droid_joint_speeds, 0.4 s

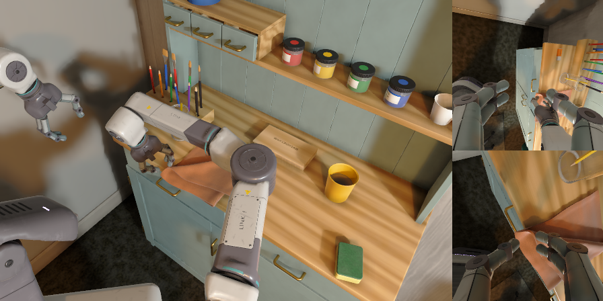R joints 114 26 -97 76 -104 95 -66, 693 -153 876, 21 -31 -93, 38 -85 37, 25, tips 0 -22 146, 12 21 147, -12 21 146. L joints 142 27 -117 72 -54 72 -8, 700 76 1069, 24 -25 -94, 66 -67 35, 61, tips 0 39 145, 12 -38 147, -12 -39 147. Torso joints 135. Camera -78 -240 1727, 68 -11 -72, -14 -99 2

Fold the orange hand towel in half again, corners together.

[0.06, -0.01, 0.04, -0.01, 0.04, 0.07, -0.03, 0.80, 0.000, 0.000, 0.000, 0.000, 0.000, 0.000, 0.000, 0.000, 0.000, 0.00, 0.00, 0.00, 0.00, 0.00, 0.00, 0.00, 0.52, 0.000, 0.000, 0.000, 0.000, 0.000, 0.000, 0.000, 0.000, 0.000, 0.000]
